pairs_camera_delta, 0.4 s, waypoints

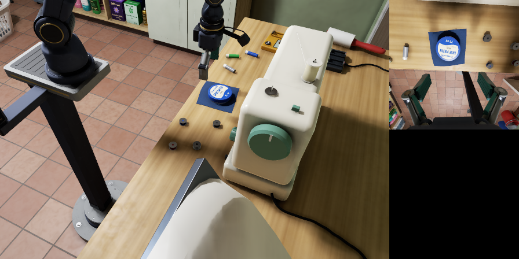R 43 -182 902, -1 66 75, -34 70 -63, 96. Camera 1525, 1 -66 -75

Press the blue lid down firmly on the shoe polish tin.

done
